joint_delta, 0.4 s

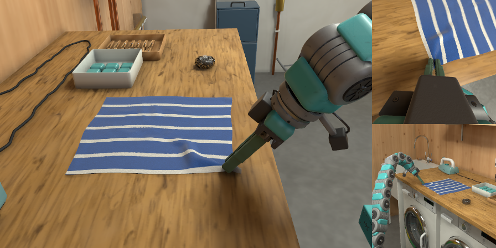R joints -28 10 -7 5 -18 36 50, 599 274 916, 55 -21 -81, -35 -93 0, 6. Torso joints 212. Camera 641 753 1269, 6 -86 -50, -100 -5 -3

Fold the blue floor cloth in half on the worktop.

R500499502501502500497495
